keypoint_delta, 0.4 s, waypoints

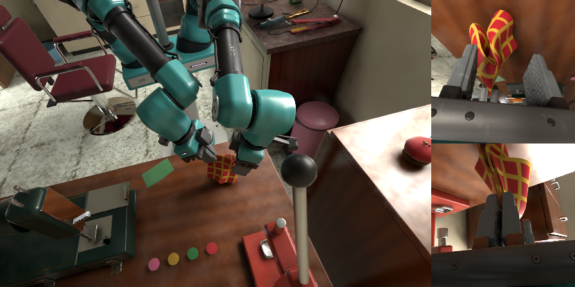R -68 482 340, 49 87 -8, 17 -1 98, 4. L 18 479 318, -30 95 5, -17 0 -99, 54. Camera 599, -8 78 62, 99 11 0

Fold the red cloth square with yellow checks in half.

R496501448508499530498499522 L523506492492492482461492484
